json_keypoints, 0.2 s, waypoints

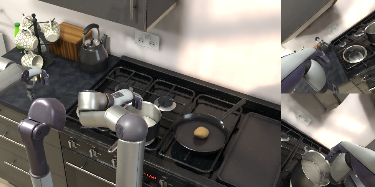R 534 -178 198, 24 -33 -91, 66 -63 40, 39, tips 17 23 137, 25 79 138, 5 79 138, -14 81 134. L 568 211 243, 13 -5 -99, -94 32 -14, 79, tips 16 -3 137, 27 -99 138, 5 -99 138, -16 -100 134. Camera -685 -311 1272, 78 6 -63, 9 -100 2
{"right": {"points": [505.8, -137.7, 307.5, 514.5, -158.7, 186.1, 553.7, -196.3, 209.8], "thumb": [16.7, 23.5, 136.8], "index": [25.0, 79.3, 138.2], "middle": [5.5, 79.2, 137.5], "ring": [-14.4, 80.6, 134.2]}, "left": {"points": [551.9, 216.1, 361.9, 521.3, 226.3, 236.1, 614.5, 194.8, 250.1], "thumb": [16.2, -3.3, 137.0], "index": [26.9, -99.0, 137.8], "middle": [5.5, -99.4, 138.3], "ring": [-16.2, -99.7, 134.2]}}

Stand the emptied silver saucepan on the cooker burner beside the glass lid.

{"right": {"points": [500.8, -112.7, 286.5, 515.5, -136.2, 166.1, 548.9, -177.1, 192.7], "thumb": [16.7, 23.5, 136.5], "index": [25.3, 78.4, 137.7], "middle": [5.5, 79.0, 137.6], "ring": [-14.7, 81.3, 134.2]}, "left": {"points": [551.8, 216.1, 361.9, 521.2, 226.3, 236.0, 614.6, 194.6, 250.1], "thumb": [16.2, -3.5, 137.0], "index": [27.3, -99.0, 137.8], "middle": [5.5, -99.1, 138.3], "ring": [-15.8, -99.9, 134.2]}}
